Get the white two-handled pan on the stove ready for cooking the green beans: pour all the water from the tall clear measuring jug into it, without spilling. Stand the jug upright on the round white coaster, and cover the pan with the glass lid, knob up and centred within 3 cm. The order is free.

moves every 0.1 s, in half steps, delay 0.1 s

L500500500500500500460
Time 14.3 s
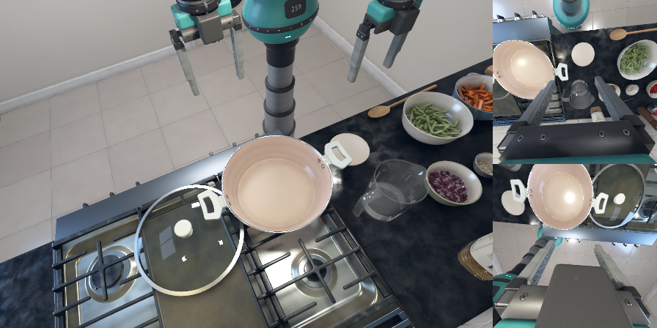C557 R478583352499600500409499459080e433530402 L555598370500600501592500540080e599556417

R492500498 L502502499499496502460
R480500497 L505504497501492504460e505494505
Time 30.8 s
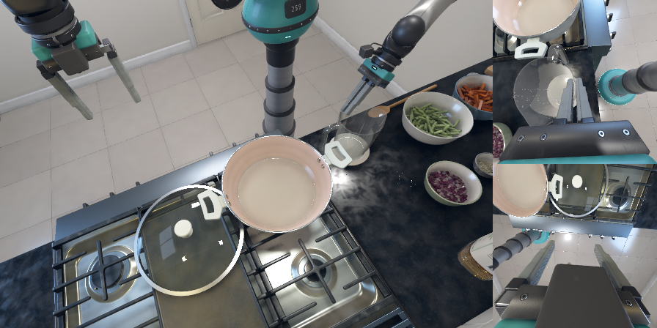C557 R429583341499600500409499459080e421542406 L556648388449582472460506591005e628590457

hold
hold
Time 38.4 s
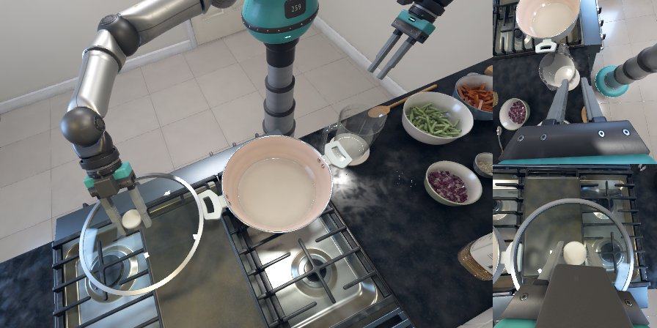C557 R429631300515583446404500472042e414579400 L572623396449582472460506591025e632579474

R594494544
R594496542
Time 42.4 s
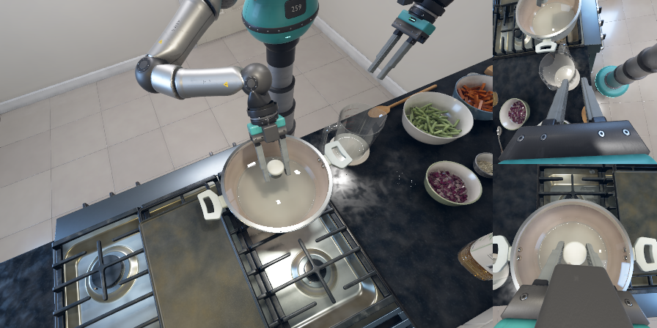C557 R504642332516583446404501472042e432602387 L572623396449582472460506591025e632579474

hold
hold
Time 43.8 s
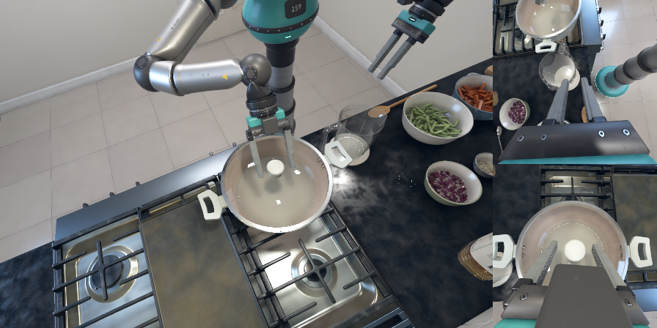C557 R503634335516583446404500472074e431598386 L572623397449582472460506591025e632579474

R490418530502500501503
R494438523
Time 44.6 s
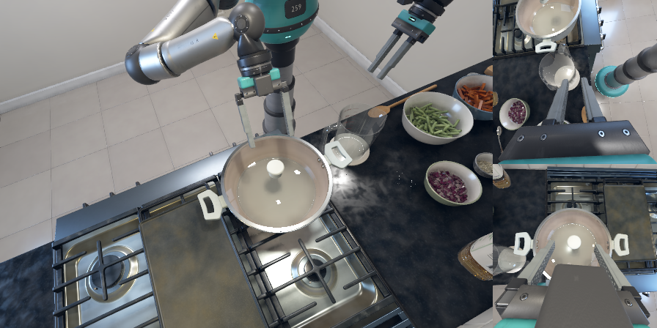C557 R501617342516583446404500472080e430593384 L572623397449582472460506591025e632579474

hold
hold
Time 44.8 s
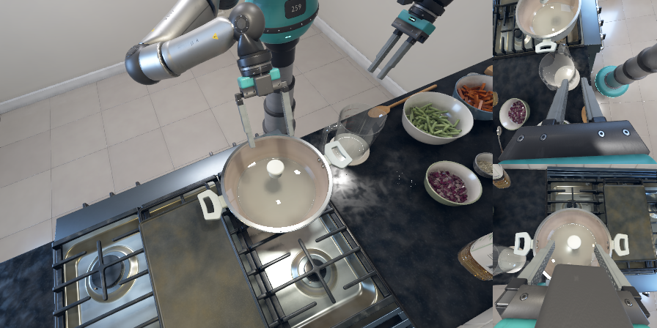C557 R501617342516583446404500472080e430593384 L572623397449582472460506591025e632579474

hold
hold
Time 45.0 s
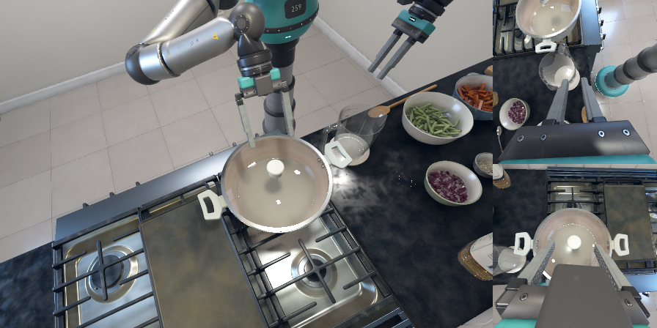C557 R501617342516583446404500472080e430593384 L572623397449582472460506591025e632579474

hold
hold
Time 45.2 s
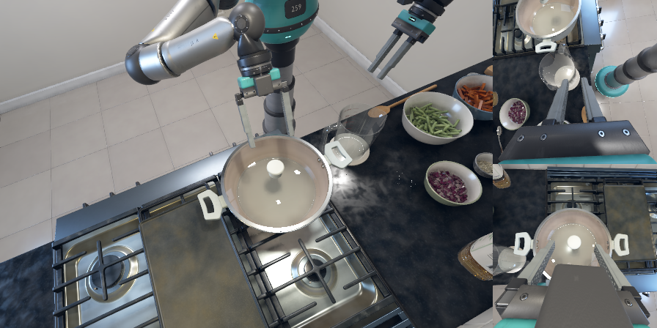C557 R501617342516583446404500472080e431593384 L572623397449582472460506591025e632579474

hold
hold
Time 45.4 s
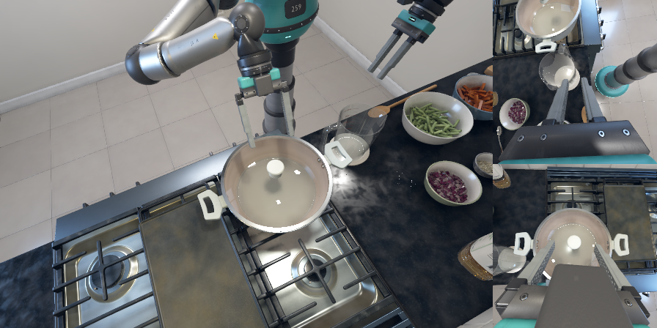C557 R501617342516583446404500472080e431593384 L572623397449582472460506591025e632579474

hold
hold
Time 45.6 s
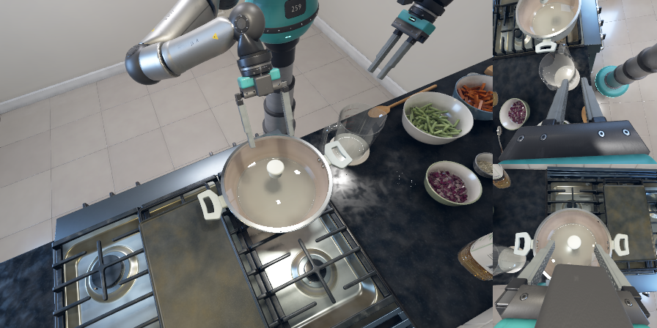C557 R501617342516583446404500472080e431593384 L572623397449582472460506591025e632579474

hold
hold
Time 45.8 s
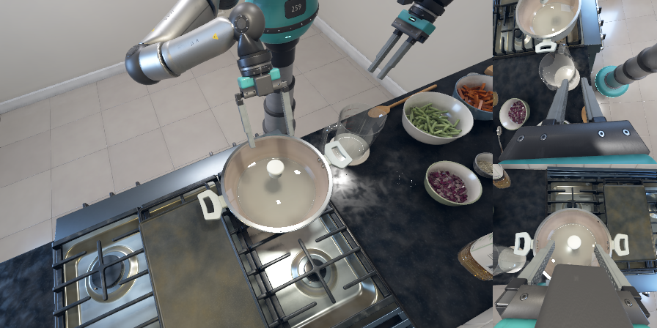C557 R501617342516583446404500472080e431593384 L572623397449582472460506591025e632579474

done
